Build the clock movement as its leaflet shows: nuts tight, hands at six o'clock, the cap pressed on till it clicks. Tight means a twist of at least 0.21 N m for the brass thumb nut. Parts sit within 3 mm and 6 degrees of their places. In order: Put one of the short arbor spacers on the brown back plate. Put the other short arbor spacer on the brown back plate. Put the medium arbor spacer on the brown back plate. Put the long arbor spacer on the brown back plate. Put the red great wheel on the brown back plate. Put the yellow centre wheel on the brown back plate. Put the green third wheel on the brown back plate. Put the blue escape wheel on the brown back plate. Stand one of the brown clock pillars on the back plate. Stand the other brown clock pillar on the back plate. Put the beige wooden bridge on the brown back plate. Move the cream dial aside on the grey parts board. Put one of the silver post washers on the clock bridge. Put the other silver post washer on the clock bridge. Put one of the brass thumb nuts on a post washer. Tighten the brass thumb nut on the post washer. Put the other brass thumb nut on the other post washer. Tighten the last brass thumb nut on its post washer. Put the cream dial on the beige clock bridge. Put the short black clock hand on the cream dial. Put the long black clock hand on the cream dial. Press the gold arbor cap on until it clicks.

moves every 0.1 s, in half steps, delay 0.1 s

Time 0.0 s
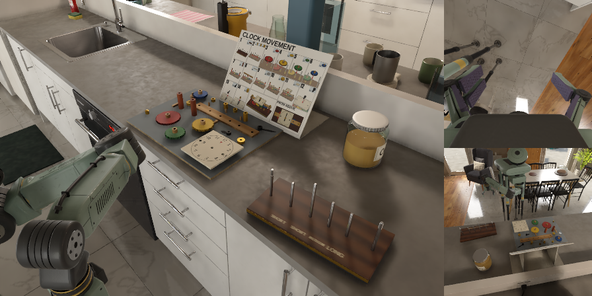C537 R435660329500600500586500448120e433623416

hold
R500494500
R500482500e500482500
R500470500e500470500
R500472500e500468502
R500486500e500482502
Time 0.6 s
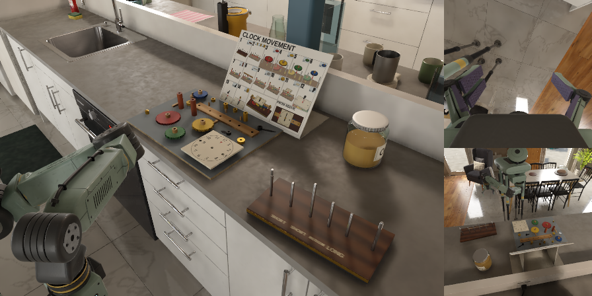C537 R435655329500600500586500448120e433620416

Re500494500
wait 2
R500498500
hold
B503499502
B511498508
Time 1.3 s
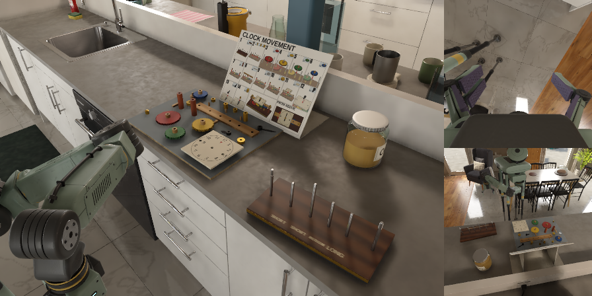C537 R435654329500600500586500448120e433617416

B522496516
B533494523
B541493529
B550492535
B557491540
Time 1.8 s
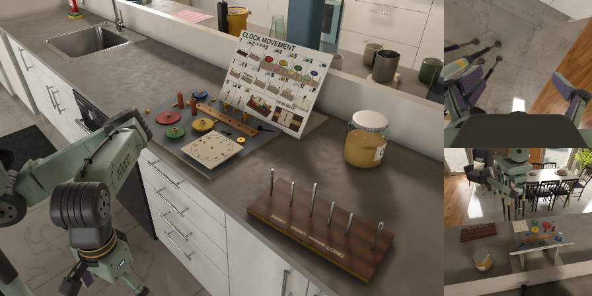C537 R444654346500600500589500454120e437617433

B562490544
B565490547
B566490548
B567490548
B566490547
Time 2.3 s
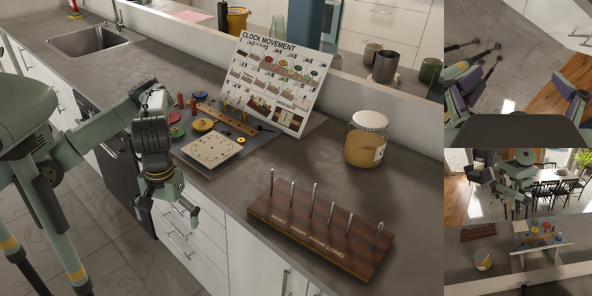C537 R464654393500600500595500469120e442617477

B565490546
B560490542
B553491538
B546492533
B536494527
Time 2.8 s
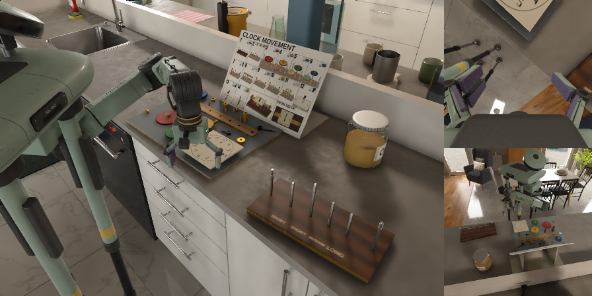C537 R475654442500600500599500485120e440617522

B527495520
B518497513
hold
hold
hold
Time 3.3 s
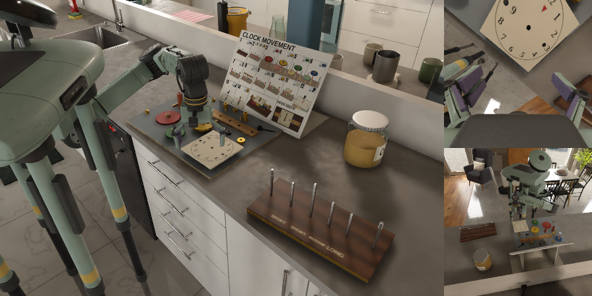C537 R477654462500600499600500491120e437617539

hold
hold
hold
hold
R500498518500504500460
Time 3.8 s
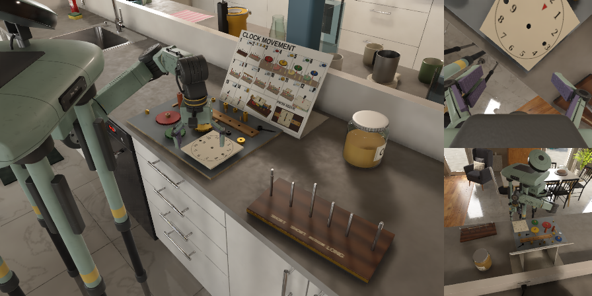C537 R477654461500600500600500491120e437617538

R502494540500508500460
R503490568500512500460e454486542
R505488590500516500460e442486551
R505488604500518500460e443506555
R507488608500518500460e448514552
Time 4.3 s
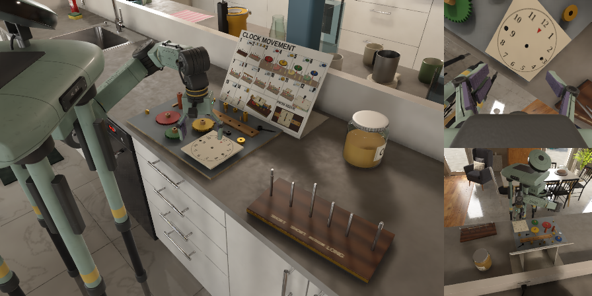C537 R477652474500600500599500483100e429616546

R507494606500518500460e438498545
R505498602502520500460e440496539
R507498606502520500460e448504534
R509496604500518500500e448492526
R507498608500518500500e448492524
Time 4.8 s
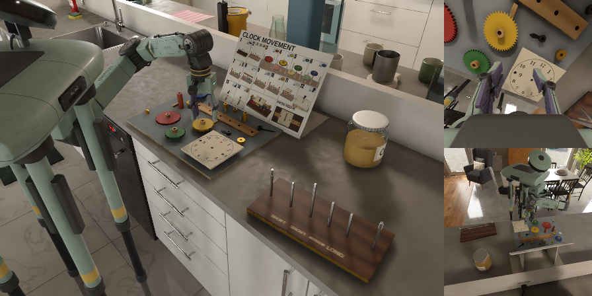C537 R479650502500600500594500465054e414618558

R505498610502518500500e456508524
R503506614502518500500e456506522
R505512614502520500500e454498518
R505512612502520500500e464502514
R507512608502520500500e474516514
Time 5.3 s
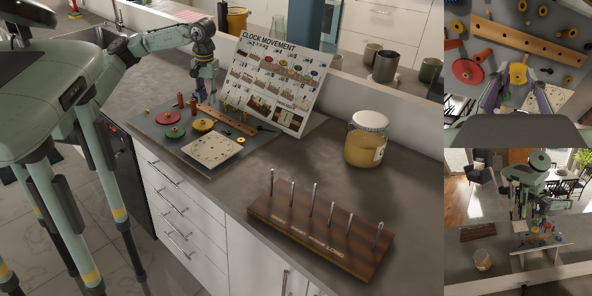C537 R481651532500600499587500450033e401618564

R507516604500518500500e482516512
R507520600500518500500e480498506
R507528596502518498500e486498504
R509532590502518498500e494512506
R507540570502514500500
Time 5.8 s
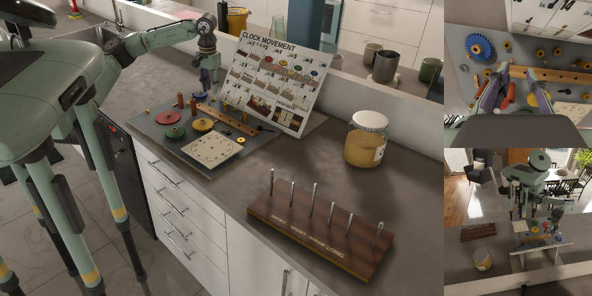C537 R482656560500600499577500436033e396620567

R506544542502510500500
R504538516502506500500
R502526504
R502514498
R502506498
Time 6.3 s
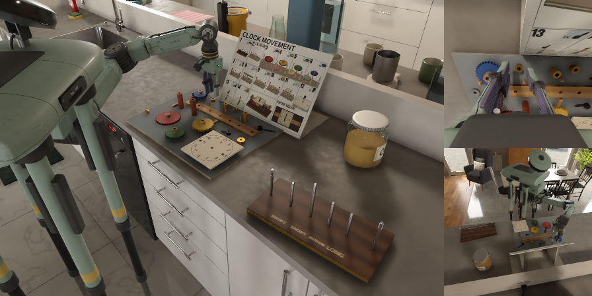C537 R483666570499600500571500430033e396626569

hold
R502500500
hold
hold
hold
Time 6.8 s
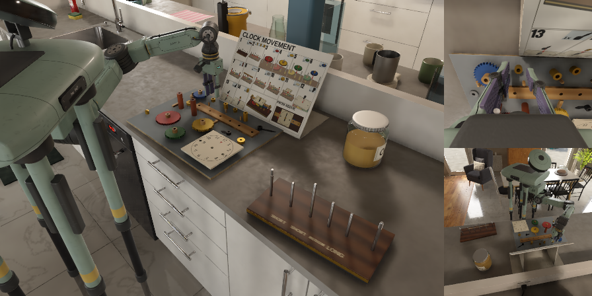C537 R484666570499600500571500430033e396626569

R500508498
R500516496
R500522498
R500524500
R500518500
R500512500
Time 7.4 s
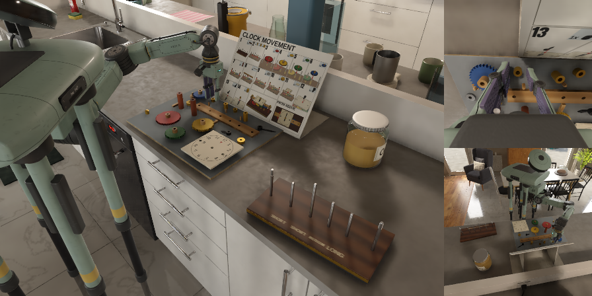C537 R484670570499600500571500430033e395628569

hold
hold
R500500500500500498475
hold
hold
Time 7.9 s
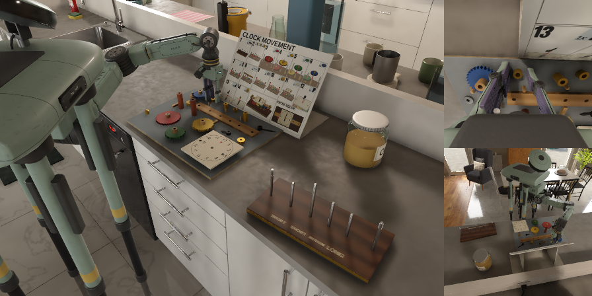C537 R484672570500600500571500430033e395629570

hold
hold
hold
hold
hold
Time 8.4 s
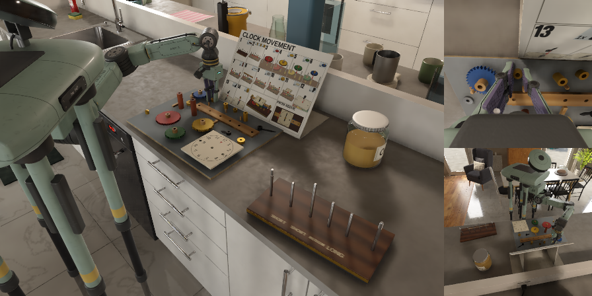C537 R484672570500600500571500430016e395629570

hold
hold
R500480500e502484496
R500460496500496500500e504472492
R498436476500486500500e504462488
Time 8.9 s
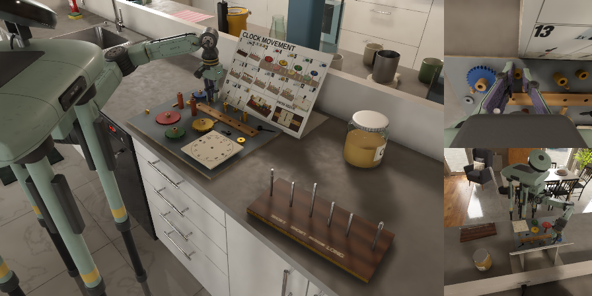C537 R484671570500600500571500430016e395628569

R494426454500478500500e504456486
R487418436500472500500
R483422428500470502500
R485430426500470502500
R491442430498474500500e504458480
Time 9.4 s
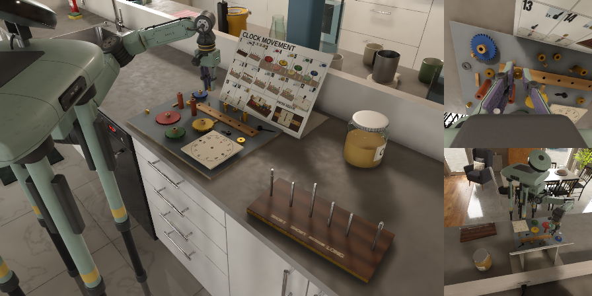C537 R481652557500600501584500446016e395617566

R495460444498480500500
R498474462498488500500
R500490484498494500500
R500496496
R500500500500500500500
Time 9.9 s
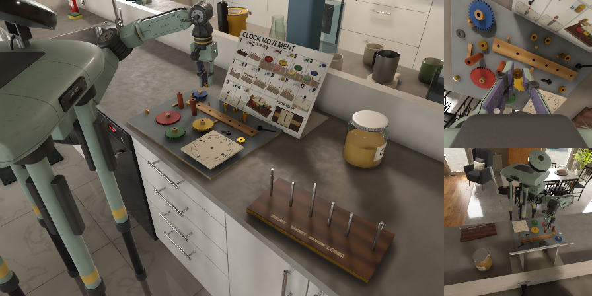C537 R480642545500600500591500459016e396610562

R500500500
B499500499
B495496494
B487490484
B478482471
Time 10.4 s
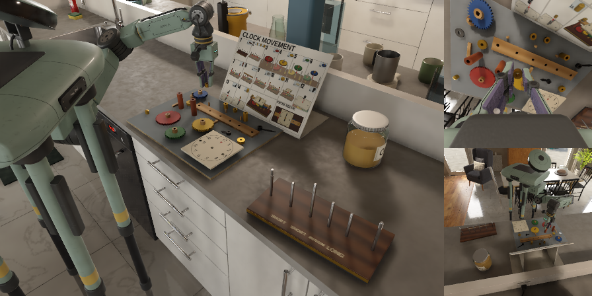C537 R481642544501600500591499459016e397610561

B468475459
B461470451
B456467445
B451464438
B449463436
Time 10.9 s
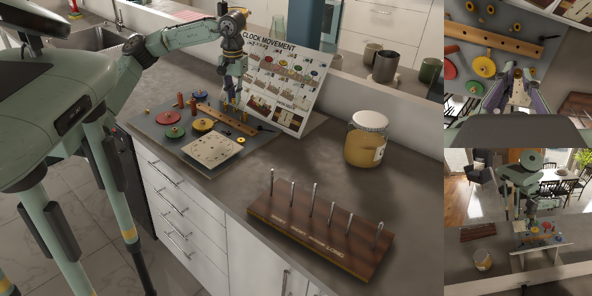C537 R508642506500600500584499446016e428610537

B451464438
B453466441
B458469447
B462472452
B471478462
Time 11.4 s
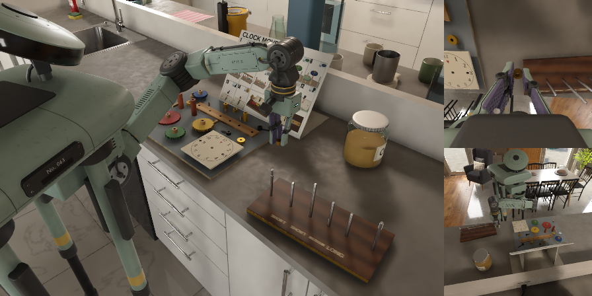C537 R537642444500600500570500428016e466610492

B480484473
B490492486
hold
hold
hold
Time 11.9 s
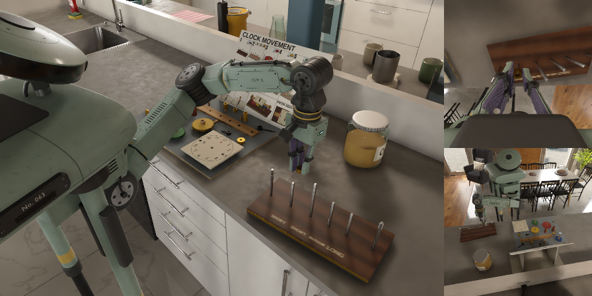C537 R544642419500600500563500422016e477610473

hold
hold
R494500494500496500500
R490500490500490500500
R484498482500484500500
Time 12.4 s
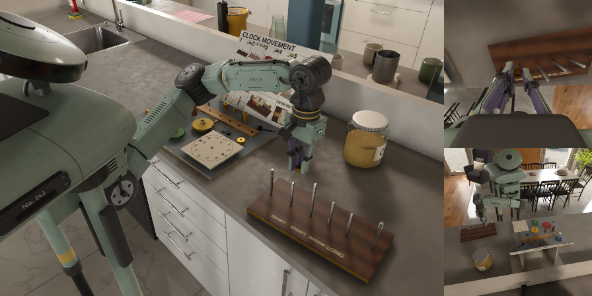C537 R543642419500600500564500423016e477610474

R482500478500480500500
R484506482500482500500
R492514488500486502500
R496516494
R500512498
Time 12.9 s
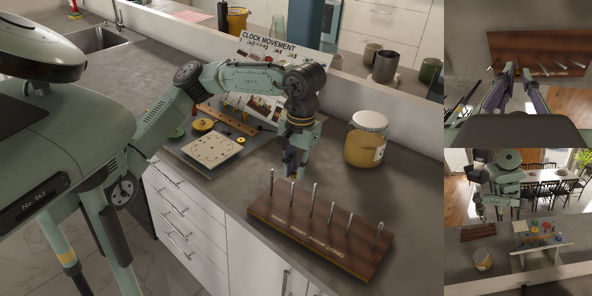C537 R540643415500600500575500434016e476608473

R500506502
R500504502
hold
hold
hold
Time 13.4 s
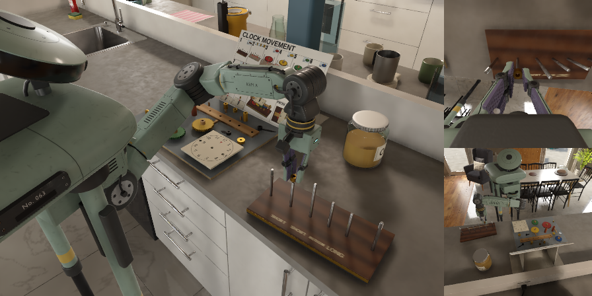C537 R540645415500600500575500434016e476609474

hold
hold
R498500502
hold
R500500502
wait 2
R500504498
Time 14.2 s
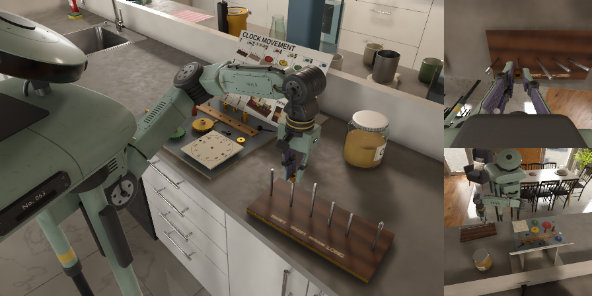C537 R540645415500600500575500434016e476609474

R500506496
R500510498
R500510500
R500510502
R498510502
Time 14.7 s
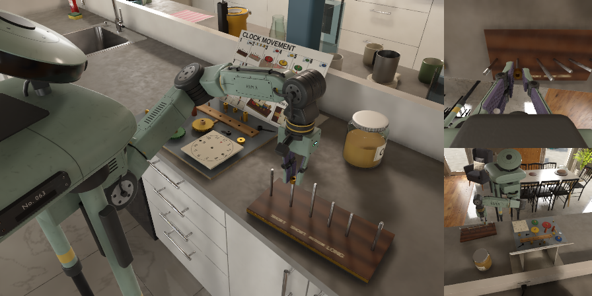C537 R540647415500600500575500434016e476610474

hold
hold
R500502502500500500500
hold
R500504502
R500514502
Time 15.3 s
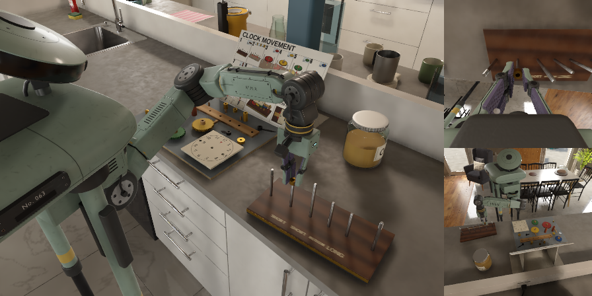C537 R539648415500600500575500434016e476611475

R500528502e498506506
R500544500e498512510
R500556500e502520510
R500560500
R498554500
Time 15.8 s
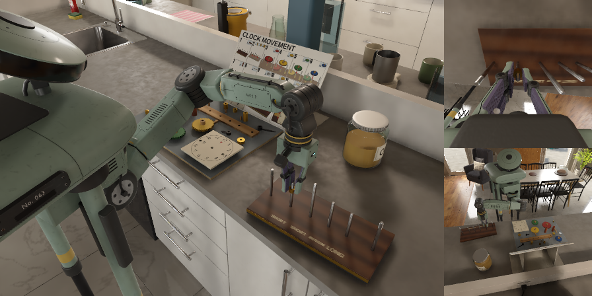C537 R539657415500600500575500434016e476614477

R498544500
R500536500
R500526500
R500514500500500500514
R500506500500500500512
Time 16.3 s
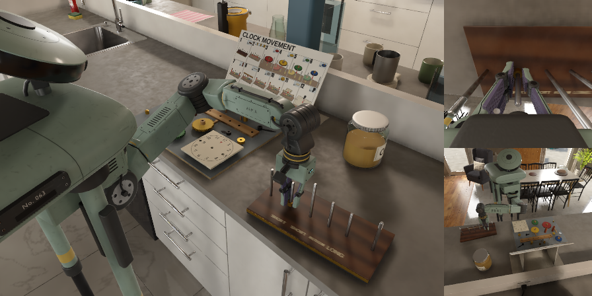C537 R539668415500600500575500434016e477619479

hold
hold
hold
hold
R500478500
R502452500e494474492
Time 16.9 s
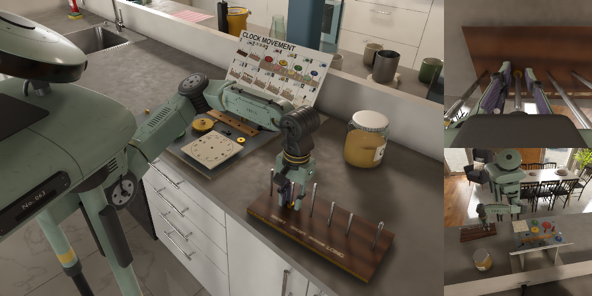C537 R539669415500600500575500434028e477620479

R504418500e494458484
R504394504500500500504e494452478
R498392522500502500500e484456488
R488410548500506500500
R475446586500506500500
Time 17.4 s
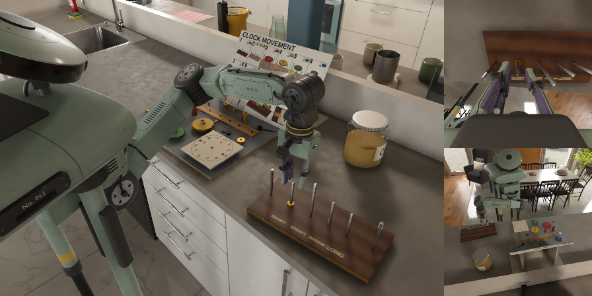C537 R540647416500600500575500434032e475610475

R465476614500506500500
R461500634500506500500e423520563
R461512638502508502500e421526559
R463518636502508502500e426532553
R467520628500506500500e430526543
